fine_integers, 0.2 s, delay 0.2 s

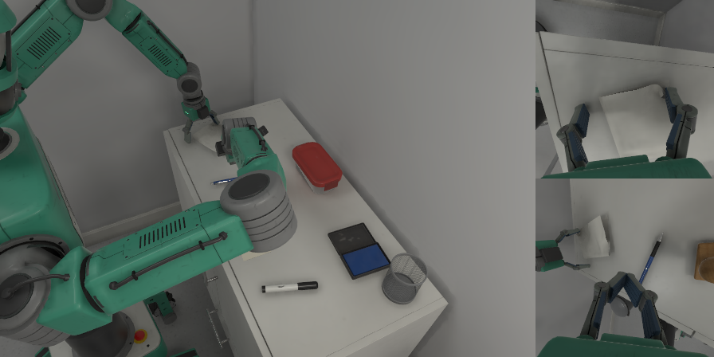R 531 26 928, 14 54 -83, -21 -80 -56, 0. L 557 267 833, 9 1 -100, 98 17 9, 105. Base. Camera 161 -704 1709, 38 56 -73, 83 -56 1
53110,2611,92808,-25330,3200,-954,0,55696,26725,83254,19867,23545,1045,10482,0,0,0

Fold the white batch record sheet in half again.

53103,2605,92814,-25314,3200,-954,28,55683,26610,85351,19970,23672,748,10481,-5,8,-1
